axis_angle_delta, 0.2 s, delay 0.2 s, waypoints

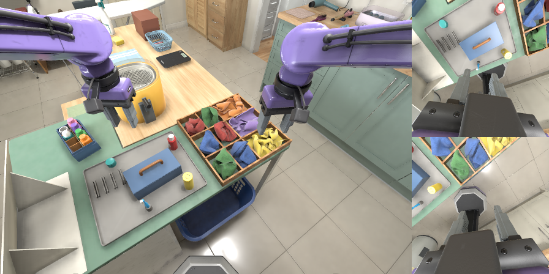R 449 -177 368, 0 0 -100, 10 -99 0, 54. L 467 219 373, 0 -1 -100, -6 -100 1, 40. Base. Head 0 52. Camera 124 0 742, 62 0 -79, 0 -100 0

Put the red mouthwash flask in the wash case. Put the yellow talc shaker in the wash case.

right position: 0.0 4.1 -2.7; rotation: 0.00 0.00 1.00 8.5
left position: 3.6 -1.5 -2.7; rotation: 0.00 0.00 -1.00 6.0
base: 0.0 0.0 0.0
head: 0.1 0.0
